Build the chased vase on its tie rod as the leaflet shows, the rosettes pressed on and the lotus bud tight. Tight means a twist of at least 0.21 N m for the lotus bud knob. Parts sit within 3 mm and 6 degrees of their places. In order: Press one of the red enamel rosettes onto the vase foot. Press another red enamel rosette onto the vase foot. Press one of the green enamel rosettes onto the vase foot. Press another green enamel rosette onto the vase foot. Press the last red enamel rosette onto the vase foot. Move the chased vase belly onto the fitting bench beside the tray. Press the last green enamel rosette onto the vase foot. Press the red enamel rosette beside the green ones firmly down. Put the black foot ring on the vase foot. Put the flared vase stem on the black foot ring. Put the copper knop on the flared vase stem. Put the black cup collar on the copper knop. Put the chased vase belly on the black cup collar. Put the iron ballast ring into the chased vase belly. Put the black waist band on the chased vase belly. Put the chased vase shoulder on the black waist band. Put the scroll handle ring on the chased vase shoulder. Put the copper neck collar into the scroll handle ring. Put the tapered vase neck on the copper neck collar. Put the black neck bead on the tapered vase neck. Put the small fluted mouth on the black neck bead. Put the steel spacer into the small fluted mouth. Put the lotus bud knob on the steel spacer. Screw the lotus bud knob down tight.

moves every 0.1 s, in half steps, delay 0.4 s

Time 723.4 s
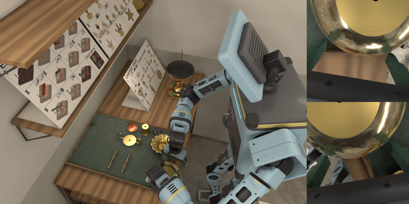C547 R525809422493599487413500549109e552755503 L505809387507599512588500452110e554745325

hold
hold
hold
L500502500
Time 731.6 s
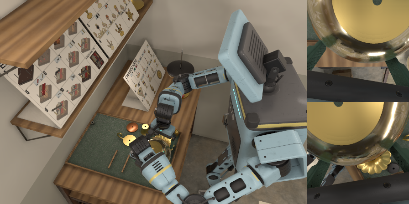C547 R507765430492599487414500550110e539734506 L489765399507599512587500451110e536727338

R481448493 L494450521
R481446493 L494450521
R482448495 L496450522
R482448495 L496450522
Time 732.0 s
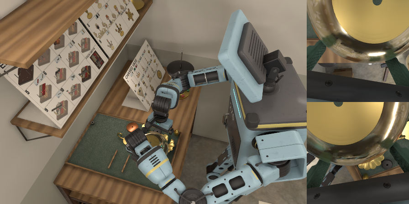C547 R504755432492599487414500550110e536728505 L486755400507599512587500451110e534721341

R482448495 L496448522
R483448493 L497448521
R485448495 L497448521
R485450495 L497450521
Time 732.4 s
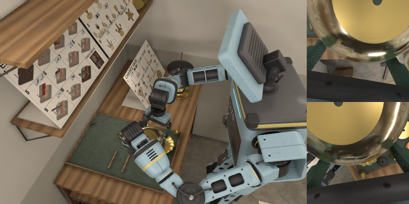C547 R501744433492599487414500550110e534722504 L483745401507599512587500451110e531715344

R483448493 L497450521
R483448493 L497448521
R485448495 L497448521
R486452493 L499452520
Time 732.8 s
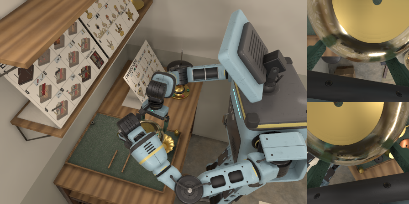C547 R499734434492599487414500550110e532715503 L480734403507599513587500451110e529709348

R488456492 L500456518
R489466491 L502466517
R492476491 L505474517
R492484491 L506484516
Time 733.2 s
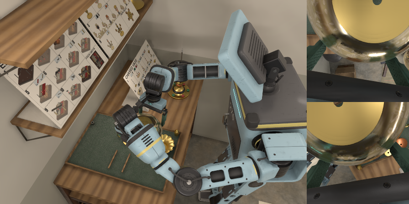C547 R496723435492599487413500550110e531708501 L478724404507599513587500451110e528701353

L507492517
hold
hold
hold
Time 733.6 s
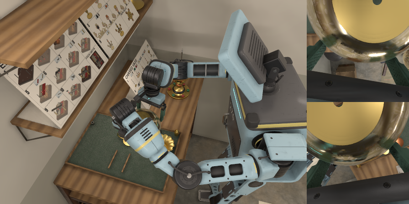C547 R495718436492599487413500550110e531705500 L477718404507599513587500451110e527698355

hold
L508498515e500494500
B500500498
B500499495
R496498490 B500498492
B501498490
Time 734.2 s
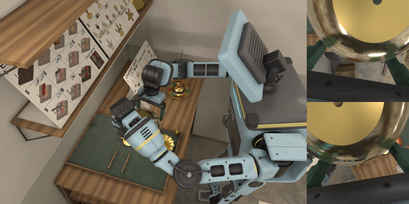C547 R495717436492599487413500550110e531705500 L477717404507599513587500451110e527697354

B501498488
B500498486
B500498484
B500497484
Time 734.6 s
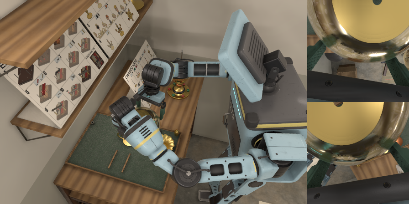C547 R495717438492599487414500552110e532705502 L476717407507599513586500450110e526697357

B501497483
B501497483
B501497484
B500497485
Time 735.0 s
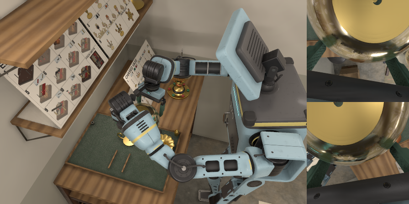C547 R495717444491599487417500555110e536705507 L475717414508599512584500446110e522697362

B500498486
B500498488
B501498490
B501499492
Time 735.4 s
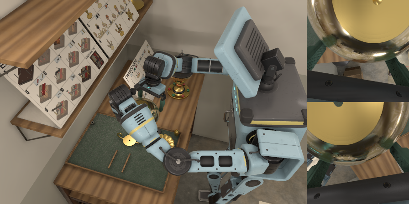C547 R496717452491599488420500559110e539705512 L474717422509599512581500442110e519697368

B500499494
hold
B500500499
L512496514 B500500497
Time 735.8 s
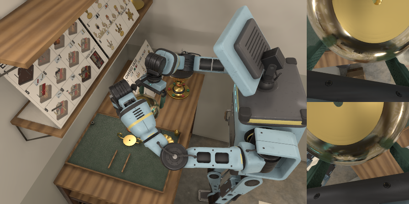C547 R497717456490599488422500562110e541705514 L474717427509599512579500439110e517697371

B500499494
B500498492
B501498490
B501498487
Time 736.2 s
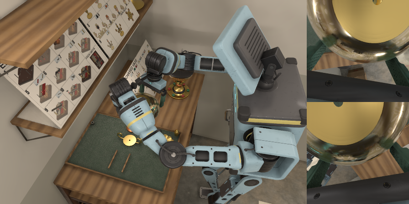C547 R497717458490599488422500563110e542705516 L474717429509599511579500438110e516697372

B500498485
B500497485
B501497484
B501497483
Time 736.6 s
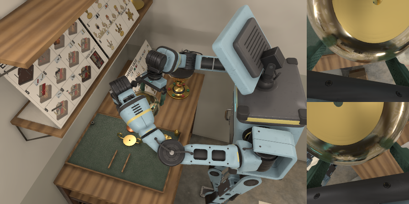C547 R497717462490599488424500565110e545705519 L474717434509599511577500436110e514697376

B500497483
B500497485
B501498486
B501498487
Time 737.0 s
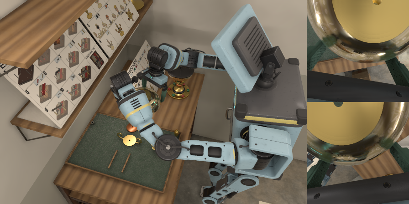C547 R499717468489599489427500568110e549705523 L474717442510599511574500433110e511697382

B500498488
B500498491
B500499494
B500500497
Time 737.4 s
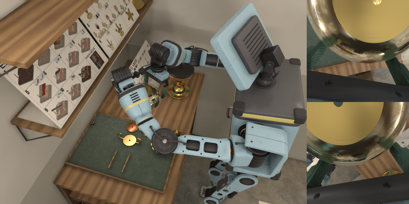C547 R501717475489599489430500572110e553705527 L475717449510599510571500429110e509696388

hold
B500500498
B500499497
B500499495
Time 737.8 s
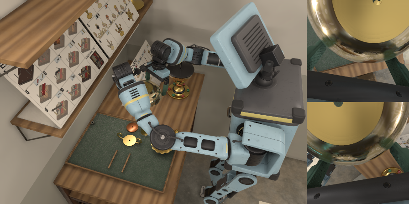C547 R502717478488599490432500573110e555705529 L475717453511599510569500428110e508697391

B500499494
B501499492
B501498491
B500498490
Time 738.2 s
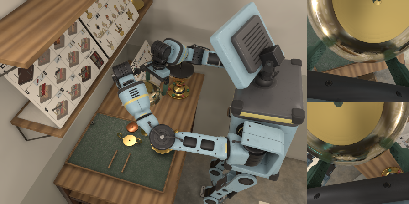C547 R502717479488599490433500574110e556705529 L475717454511599510569500427110e508697392

B500498488
B500498487
B501497486
B501497485
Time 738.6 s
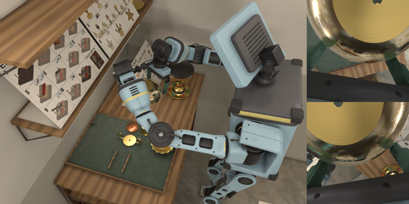C547 R503717482488599490434500576110e558705531 L475717458511599510567500425110e507697395

B501497484
B500497484
B500497483
B500497483
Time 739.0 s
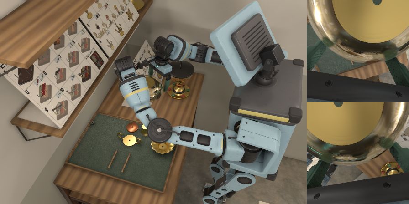C547 R505717488488599491438500578110e562705535 L477717465511599509564500423110e505697401

B501497482
B501497482
B501497483
B500498484
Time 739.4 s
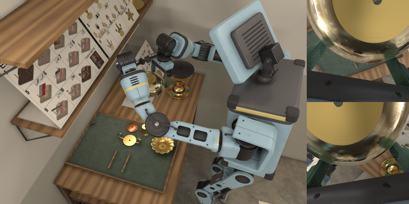C547 R508717494487599491441500581110e566705538 L478717472512599509560500420110e504697406

B500498484
B500497484
B501497484
B501497485
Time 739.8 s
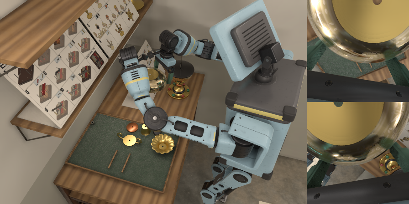C547 R511717502487599492446500584110e573705542 L480717482512599508555500417110e502697415

B501498487
B500498488
B500498489
B500498490
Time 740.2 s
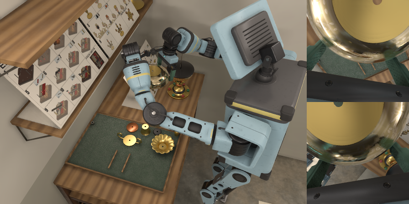C547 R515717507486599493450500587110e578705545 L483717489513599507551500414110e502697421

B500499492
B500499494
B501499495
hold
